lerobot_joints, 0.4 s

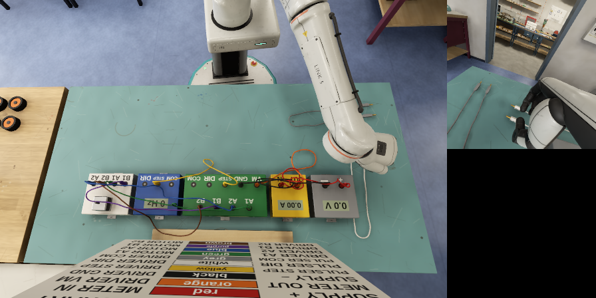R joints -16 51 62 -115 -77 129, 672 348 55, -26 6 -96, 24 97 0, 5, tips 24 47 155, 26 85 157, 9 61 106, -14 57 93, -30 55 85. Torso joints 495. Base. Camera 884 -65 774, -32 -2 -95, 8 100 -5
{"j1.pos": -16.5, "j2.pos": 51.1, "j3.pos": 61.9, "j4.pos": -114.8, "j5.pos": -77.4, "j6.pos": 129.2, "grip.pos": 4, "thumb_x.pos": 24.2, "thumb_y.pos": 47.4, "thumb_z.pos": 155.1, "index_x.pos": 25.5, "index_y.pos": 85.4, "index_z.pos": 156.9, "middle_x.pos": 8.6, "middle_y.pos": 61.5, "middle_z.pos": 105.5, "ring_x.pos": -14.0, "ring_y.pos": 57.3, "ring_z.pos": 93.5, "little_x.pos": -30.0, "little_y.pos": 55.1, "little_z.pos": 84.9, "t1.pos": 495.0, "forward.pos": 0.0, "left.pos": 0.0, "turn_left.pos": 0.0}

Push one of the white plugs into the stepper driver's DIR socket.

{"j1.pos": -16.8, "j2.pos": 56.2, "j3.pos": 58.6, "j4.pos": -114.4, "j5.pos": -77.3, "j6.pos": 128.4, "grip.pos": 3, "thumb_x.pos": 24.1, "thumb_y.pos": 47.4, "thumb_z.pos": 155.1, "index_x.pos": 24.6, "index_y.pos": 85.8, "index_z.pos": 156.8, "middle_x.pos": 8.3, "middle_y.pos": 61.7, "middle_z.pos": 104.9, "ring_x.pos": -14.1, "ring_y.pos": 57.4, "ring_z.pos": 92.8, "little_x.pos": -30.6, "little_y.pos": 55.9, "little_z.pos": 84.3, "t1.pos": 495.1, "forward.pos": 0.0, "left.pos": -0.1, "turn_left.pos": 0.0}
